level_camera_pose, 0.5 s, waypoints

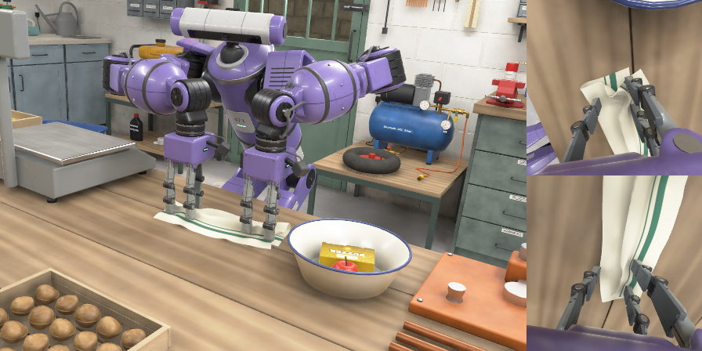R -140 437 1086, 0 100 1, -45 1 -89, 52. L 34 436 1002, 1 100 1, -46 1 -89, 52. Camera 1264, 2 31 95, 100 -7 0
R465609522500600501455501411052 L509609500501600501454501411052

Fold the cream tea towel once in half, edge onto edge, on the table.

R465605521500600501455501411065 L508604500500600500454500411065
